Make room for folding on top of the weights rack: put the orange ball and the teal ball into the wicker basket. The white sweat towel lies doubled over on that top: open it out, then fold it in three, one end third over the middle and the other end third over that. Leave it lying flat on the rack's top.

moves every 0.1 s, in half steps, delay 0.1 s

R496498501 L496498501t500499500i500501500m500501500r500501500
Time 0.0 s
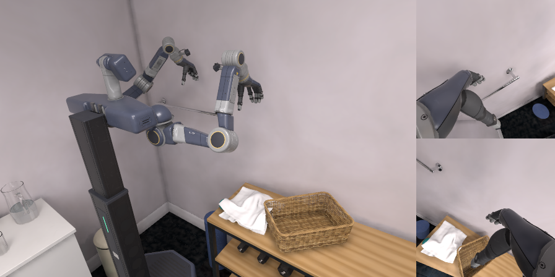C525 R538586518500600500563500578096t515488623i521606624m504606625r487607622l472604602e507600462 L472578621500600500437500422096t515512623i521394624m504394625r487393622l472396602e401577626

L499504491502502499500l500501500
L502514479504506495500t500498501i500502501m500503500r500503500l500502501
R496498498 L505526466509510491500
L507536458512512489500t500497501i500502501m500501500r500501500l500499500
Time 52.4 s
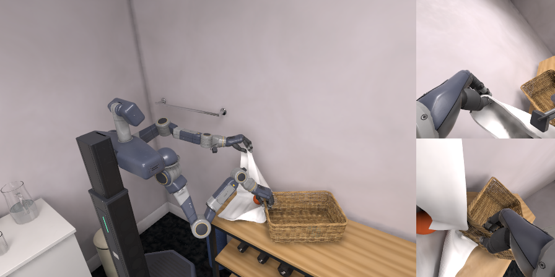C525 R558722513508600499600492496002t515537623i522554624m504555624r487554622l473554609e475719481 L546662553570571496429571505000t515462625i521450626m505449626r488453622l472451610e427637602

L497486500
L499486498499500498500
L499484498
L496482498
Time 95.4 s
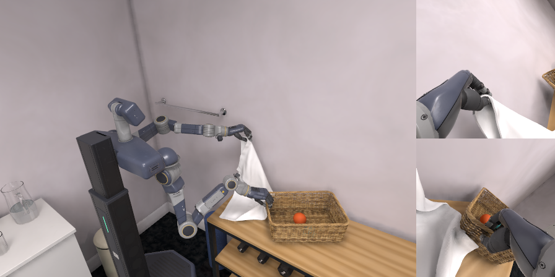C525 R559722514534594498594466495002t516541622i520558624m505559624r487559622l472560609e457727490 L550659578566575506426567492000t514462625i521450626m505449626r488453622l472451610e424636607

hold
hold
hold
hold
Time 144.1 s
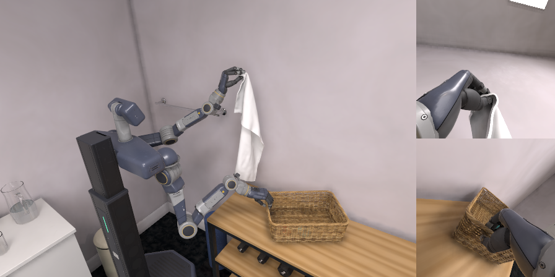C525 R559722514534594498594466495002t515540622i518557624m504558624r488558623l473562609e457727490 L540560560596474508526597501000t514461625i521449626m503449625r488453622l472451610e436642578

hold
Rt501520491i500484493
Ri498487494r500498499
hold
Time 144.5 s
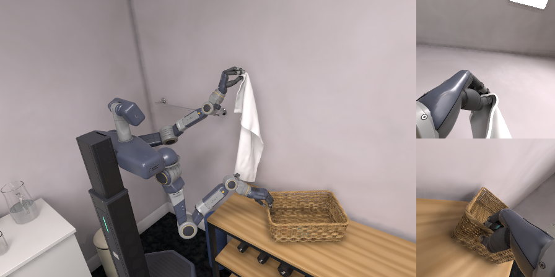C525 R559722513534594498594466494002t516540622i521557624m504558624r487558623l473562609e457727490 L540560560596474508526597501000t514461625i521449626m503449625r488453622l472451610e436642578

Ri499485493
hold
Ri498486494r500496498
hold
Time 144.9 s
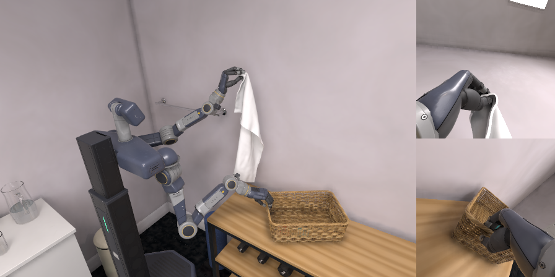C525 R559722513534594498594466494002t516540622i522557624m504558624r487558623l473562609e457727490 L540560560596474508526597501000t514461625i521449626m503449625r488453622l472451610e436642578

hold
hold
hold
hold
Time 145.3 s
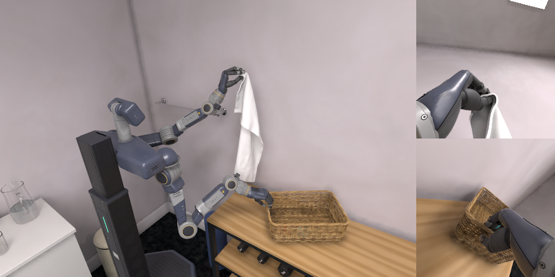C525 R559722513534594498594466494002t516540622i522557624m504558624r487558622l473562609e457727490 L540560560596474508526597501000t514461625i521449626m503449625r488453622l472451610e436642578

hold
hold
hold
hold
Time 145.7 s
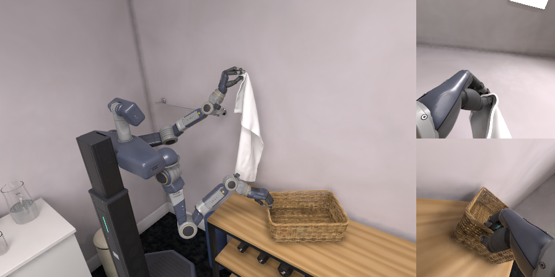C525 R559722513534594498594466494002t516540622i522557624m504558624r487558622l473562609e457727490 L540560560596474508526597501000t514461625i521449626m503450625r488453622l472451610e436642578

hold
hold
hold
hold
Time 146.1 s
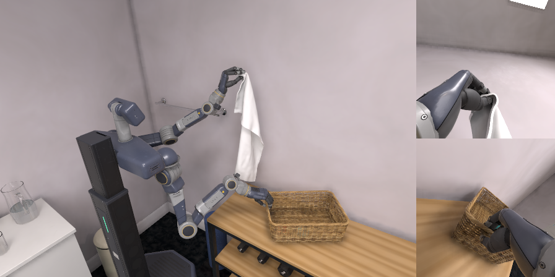C525 R559722513534594498594466494002t516540622i522557624m504558624r487558622l473562609e457727490 L540560560596474508526597501000t514461625i521449626m503450625r488453622l472451610e436642578

hold
hold
Rt499520491i498485493r501496499
hold
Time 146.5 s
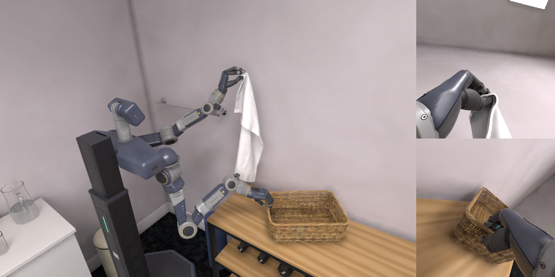C525 R559722513534594498594466494002t516540622i522557624m504558624r487558622l473562609e457727490 L540560560596474508526597501000t514461625i521449626m503450625r488453622l472451610e436642578

hold
hold
R499498498e506506498 L496504498e500506497
Re514512495 L496514498e500516497
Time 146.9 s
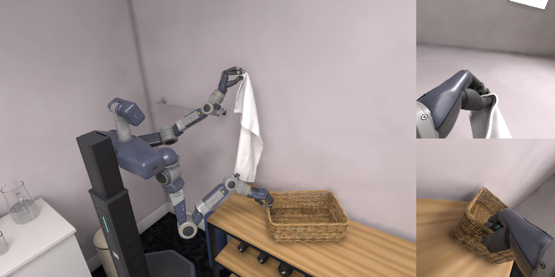C525 R559722513534594498594466494002t516540622i521557624m504558624r487558623l473562609e458727490 L540560560596474508526597501000t514461625i521449626m503450625r488453622l472451610e436642578

Re521518492 L497522500e500524497
Re527522490 L496526501e500528500
Re529526489 L494532499e500532500
Re532526489 L494534499e500534500
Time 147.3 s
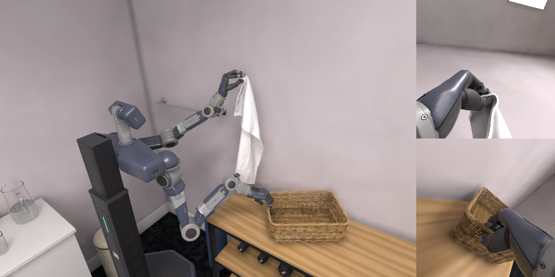C525 R559722514534594498594466494002t516540622i521557624m504558624r487558623l473562609e463732488 L541567560596474508526597501000t514461625i521449626m503450625r488453622l472451610e436649578

Re532524489 L494532499e500534500
R499500498e529520492 L494528499e500530500
Re523516494 L494524499e500524500
Re516512495 L494518499e500518500
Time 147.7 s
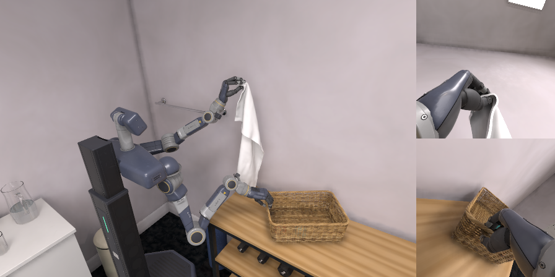C525 R559722513534594498594466494002t516540622i521557624m504558624r487558623l473562609e469737486 L540573560596474508526597501000t514461625i521449626m503450625r488453622l472451610e436656578

hold
hold
hold
hold
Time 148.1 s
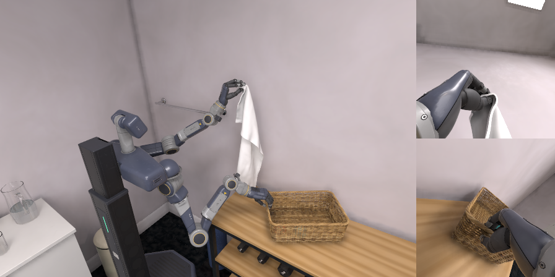C525 R559722513534594498594466494002t516540622i521557624m504558624r487558623l473562609e470737486 L540575560596474508526597501000t514461625i521449626m503450625r488453622l472451610e436657578

L497500500
hold
hold
hold
